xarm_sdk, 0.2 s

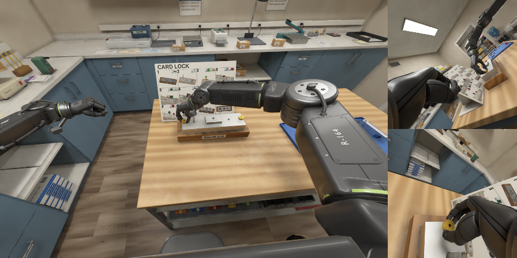R 602 2 93, -2 0 -100, 59 81 -1, 19, tips 12 22 104, 20 54 105, 5 54 105, -8 34 51, -18 33 46. L 598 321 170, 29 -62 -73, -24 69 -68, 0, tips 29 -54 85, 17 -35 54, 4 -34 54, -8 -32 49, -19 -32 46. Base. Head -5 48. Camera 133 -5 551, 66 -6 -75, -9 -100 0
right.set_servo_cartesian([602.2, 1.7, 93.5, -179.7, -0.9, 144.0])
right.set_gripper_position(199)
right.move_thumb(12.1, 22.3, 104.1)
right.move_index(19.8, 53.7, 104.9)
right.move_middle(5.1, 54.0, 105.4)
right.move_ring(-8.4, 33.7, 50.8)
right.move_little(-17.8, 33.1, 46.1)
left.set_servo_cartesian([597.5, 321.0, 170.3, -136.9, 2.9, -157.9])
left.set_gripper_position(0)
left.move_thumb(29.4, -54.5, 85.5)
left.move_index(16.9, -34.7, 53.6)
left.move_middle(4.4, -34.0, 53.7)
left.move_ring(-8.2, -31.8, 49.2)
left.move_little(-18.7, -31.7, 46.0)
base.move(0.0, 0.0, 0.0)
head.move(-4.9, 48.0)

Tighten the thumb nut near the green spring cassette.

right.set_servo_cartesian([601.6, 1.9, 93.7, -179.6, -0.9, 122.0])
right.set_gripper_position(41)
right.move_thumb(13.4, 34.3, 101.1)
right.move_index(18.7, 47.5, 102.9)
right.move_middle(5.1, 46.1, 102.3)
right.move_ring(-8.4, 33.8, 49.3)
right.move_little(-16.8, 34.1, 44.6)
left.set_servo_cartesian([597.5, 320.9, 170.4, -137.0, 3.0, -157.9])
left.move_thumb(29.0, -55.2, 85.4)
left.move_index(16.9, -34.7, 53.4)
left.move_middle(4.4, -34.0, 53.6)
left.move_ring(-8.4, -32.0, 49.7)
left.move_little(-18.3, -31.2, 45.9)
base.move(-0.1, 0.0, 0.0)
